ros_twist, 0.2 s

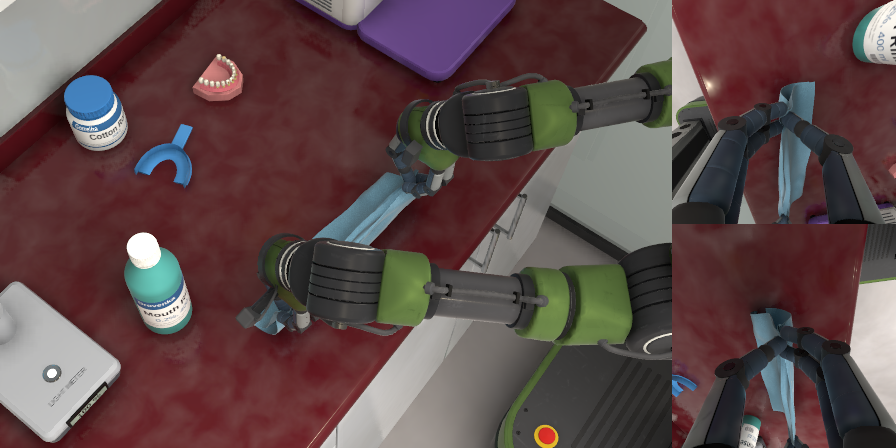R 494 209 86, 12 0 -99, -99 5 -12, 0, tips 0 -6 145, 12 5 146, -12 0 146. L 510 462 85, 12 0 -99, 98 -15 12, 0, tips 0 6 146, 12 -5 147, -12 -5 147. Camera 188 794 1104, 30 -40 -87, -79 -61 1

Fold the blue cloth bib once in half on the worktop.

right_twist: {linear: {x: -0.101, y: 0.008, z: -0.097}, angular: {x: 0.00, y: -0.17, z: 0.00}}
right_gripper: {position: 0.000}
right_thumb: {thumb_x: 0.000, thumb_y: 0.000, thumb_z: 0.000}
right_index: {index_x: 0.000, index_y: 0.000, index_z: 0.000}
right_middle: {middle_x: 0.000, middle_y: 0.000, middle_z: 0.000}
left_twist: {linear: {x: -0.103, y: 0.005, z: -0.098}, angular: {x: -0.01, y: -0.15, z: 0.00}}
left_gripper: {position: 0.000}
left_thumb: {thumb_x: 0.000, thumb_y: 0.000, thumb_z: 0.000}
left_index: {index_x: 0.000, index_y: 0.000, index_z: 0.000}
left_middle: {middle_x: 0.000, middle_y: 0.000, middle_z: 0.000}
